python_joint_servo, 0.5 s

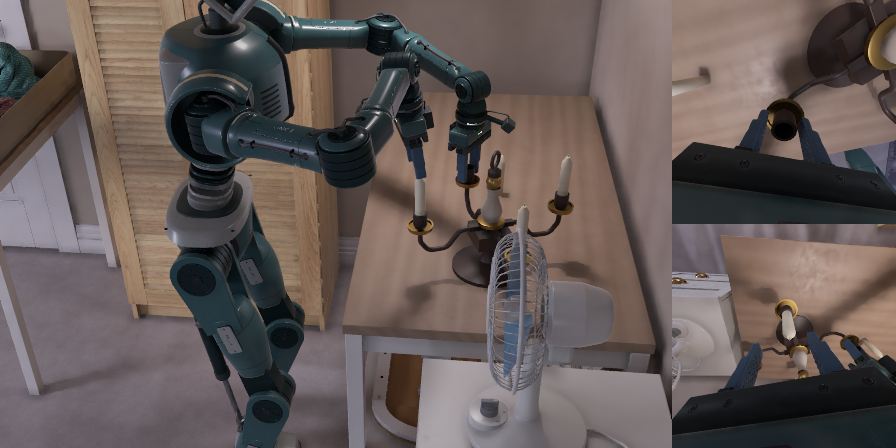R joints 96 38 -86 115 -91 91 -115, 422 -107 1110, 17 3 -99, -21 98 0, 64. L joints 83 21 -92 73 85 -84 -161, 542 98 976, 0 0 -100, -55 -84 0, 42. Torso joints 481. Base. Camera 398 -1610 1940, -8 84 -54, 100 7 -3
right.servo_j([1.677, 0.655, -1.494, 2.009, -1.590, 1.594, -2.000])
right.gripper.move(0.064)
left.servo_j([1.448, 0.367, -1.609, 1.274, 1.484, -1.458, -2.808])
left.gripper.move(0.042)
torso.move(0.481)
base.move(0.000, 0.000, 0.000)

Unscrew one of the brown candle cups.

left.servo_j([1.447, 0.367, -1.608, 1.274, 1.484, -1.459, -2.803])
left.gripper.move(0.033)
